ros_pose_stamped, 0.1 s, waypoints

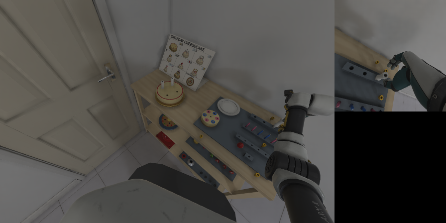R 642 -439 143, -1 0 -100, 88 -48 -1, 39, tips 15 20 124, 23 74 125, 7 74 125, -10 40 66, -21 39 60. Base. Camera 61 22 695, 55 22 -80, 37 -93 0
pose: {position: {x: 0.6422, y: -0.4387, z: 0.1429}, orientation: {x: -0.859, y: -0.511, z: 0.002, w: 0.003}}
gripper: {position: 0.0393}
thumb: {thumb_x: 0.0149, thumb_y: 0.0198, thumb_z: 0.1244}
index: {index_x: 0.0234, index_y: 0.0741, index_z: 0.1252}
middle: {middle_x: 0.0065, middle_y: 0.0741, middle_z: 0.1255}
ring: {ring_x: -0.0099, ring_y: 0.0401, ring_z: 0.0662}
little: {little_x: -0.0210, little_y: 0.0392, little_z: 0.0597}
base: {forward: 0.0000, left: 0.0000, turn_left: 0.000}

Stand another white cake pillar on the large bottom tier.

pose: {position: {x: 0.6431, y: -0.4373, z: 0.1397}, orientation: {x: -0.859, y: -0.511, z: 0.001, w: 0.001}}
gripper: {position: 0.0391}
thumb: {thumb_x: 0.0150, thumb_y: 0.0195, thumb_z: 0.1244}
index: {index_x: 0.0234, index_y: 0.0741, index_z: 0.1251}
middle: {middle_x: 0.0065, middle_y: 0.0741, middle_z: 0.1254}
ring: {ring_x: -0.0099, ring_y: 0.0410, ring_z: 0.0660}
little: {little_x: -0.0216, little_y: 0.0393, little_z: 0.0593}
base: {forward: 0.0000, left: 0.0001, turn_left: 0.000}
